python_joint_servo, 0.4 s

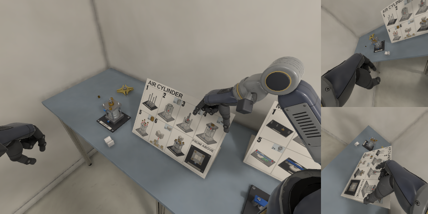R joints 80 69 -56 116 85 -92 -2, 402 -292 290, 0 0 -100, 87 50 0, 69, tips 15 -10 124, 16 105 124, 6 43 77, -10 41 66, -21 39 60. L joints 75 95 -77 116 89 -63 19, 444 227 283, 1 0 -100, -90 43 -1, 12, tips 15 -28 124, 15 -66 125, 7 -44 74, -10 -40 66, -21 -39 60. Torso joints 655. Base. Head -18 42. Camera 112 -26 673, 71 -23 -67, -31 -95 0
right.servo_j([1.392, 1.206, -0.970, 2.020, 1.483, -1.611, -0.039])
right.gripper.move(0.069)
right.move_thumb(0.015, -0.010, 0.124)
right.move_index(0.016, 0.105, 0.124)
right.move_middle(0.006, 0.043, 0.077)
right.move_ring(-0.010, 0.041, 0.066)
right.move_little(-0.021, 0.039, 0.060)
left.servo_j([1.311, 1.659, -1.352, 2.025, 1.548, -1.104, 0.326])
left.gripper.move(0.012)
left.move_thumb(0.015, -0.028, 0.124)
left.move_index(0.015, -0.066, 0.125)
left.move_middle(0.007, -0.044, 0.074)
left.move_ring(-0.010, -0.040, 0.066)
left.move_little(-0.021, -0.039, 0.060)
torso.move(0.655)
base.move(0.000, 0.000, 0.000)
head.move(-0.313, 0.733)

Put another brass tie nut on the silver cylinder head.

right.servo_j([1.412, 1.212, -0.950, 1.994, 1.502, -1.626, -0.071])
right.gripper.move(0.068)
right.move_thumb(0.016, -0.008, 0.124)
right.move_index(0.015, 0.101, 0.124)
right.move_middle(0.006, 0.043, 0.075)
right.move_ring(-0.010, 0.041, 0.065)
left.servo_j([1.311, 1.660, -1.352, 2.026, 1.548, -1.104, 0.327])
left.gripper.move(0.011)
left.move_middle(0.007, -0.043, 0.074)
left.move_little(-0.021, -0.039, 0.059)
head.move(-0.310, 0.733)
